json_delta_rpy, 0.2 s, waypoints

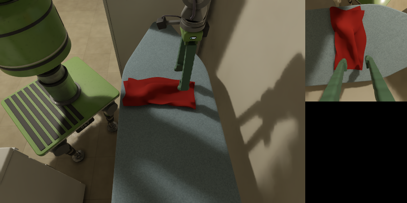R 339 -657 948, 0 1 -100, 67 74 1, 73. Camera -64 -894 1474, 39 38 -84, 69 -73 -1

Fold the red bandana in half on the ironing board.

{"arm": {"position": {"x": -4.7, "y": -5.1, "z": -25.0}, "rotation": {"roll": -0.7, "pitch": 0.1, "yaw": 3.5}, "grip": 0.42}}
